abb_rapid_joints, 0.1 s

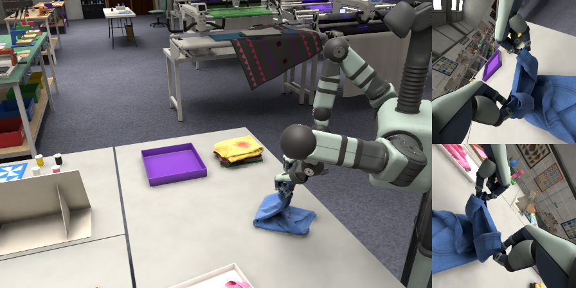R joints 139 -4 16 138 -4 39 -23, 401 -68 155, 10 0 -100, 84 54 8, 0, tips 13 31 104, 14 44 104, 6 38 53, -8 36 47. L joints 112 32 57 139 48 42 -26, 396 74 153, 10 0 -100, -86 51 -8, 0, tips 13 -34 103, 14 -47 104, 6 -38 53, -8 -36 47. Torso joints 778. Base. Camera 214 1183 893, 33 -84 -44, -94 -35 -3
T_ROB_R: MoveAbsJ [139.0,-4.3,16.5,138.1,-4.4,39.3,-22.8], vmax, fine, tool0;
T_ROB_R: g_MoveTo 0.0;
T_ROB_R: Set_thumb [13.0,31.2,103.5];
T_ROB_R: Set_index [14.1,43.8,104.1];
T_ROB_R: Set_middle [5.7,38.0,53.0];
T_ROB_R: Set_ring [-8.2,35.7,47.0];
T_ROB_L: MoveAbsJ [112.3,31.6,57.0,139.0,48.2,42.3,-26.0], vmax, fine, tool0;
T_ROB_L: g_MoveTo 0.0;
T_ROB_L: Set_thumb [13.5,-34.0,103.1];
T_ROB_L: Set_index [13.6,-47.1,104.5];
T_ROB_L: Set_middle [5.8,-37.8,52.6];
T_ROB_L: Set_ring [-8.5,-36.2,46.6];
Set_torso [778.5];
Set_base [0.0,0.0,0.0];

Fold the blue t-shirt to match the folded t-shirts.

T_ROB_R: MoveAbsJ [136.7,-5.0,16.7,140.4,-4.7,43.7,-23.9], vmax, fine, tool0;
T_ROB_R: Set_thumb [14.3,44.4,98.7];
T_ROB_R: Set_index [16.9,30.5,97.8];
T_ROB_R: Set_middle [5.6,37.7,53.1];
T_ROB_R: Set_ring [-8.1,34.9,47.7];
T_ROB_L: MoveAbsJ [110.9,29.8,55.6,141.5,48.8,46.6,-23.1], vmax, fine, tool0;
T_ROB_L: Set_thumb [14.7,-46.7,98.0];
T_ROB_L: Set_index [16.6,-33.1,98.4];
T_ROB_L: Set_ring [-8.4,-35.7,46.9];
Set_base [0.0,0.3,0.0];
